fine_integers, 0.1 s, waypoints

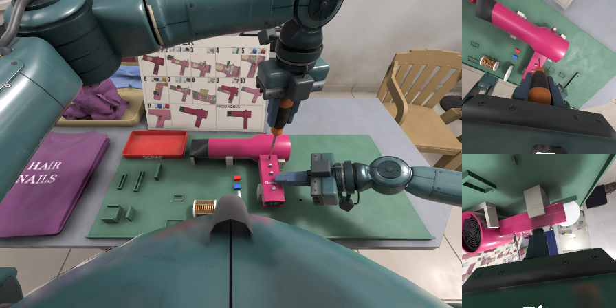R 354 -124 93, 24 86 -46, -96 27 0, 0. L 421 -105 231, 1 0 -100, 25 -97 1, 29. Base. Head 0 52. Camera 104 0 508, 62 0 -78, 0 -100 0
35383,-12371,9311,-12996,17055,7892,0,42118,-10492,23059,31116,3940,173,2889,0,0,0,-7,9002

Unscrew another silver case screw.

35351,-12489,9007,-13039,17139,7888,0,42138,-10513,22946,30173,8456,72,0,-45,-14,-3,10,8970
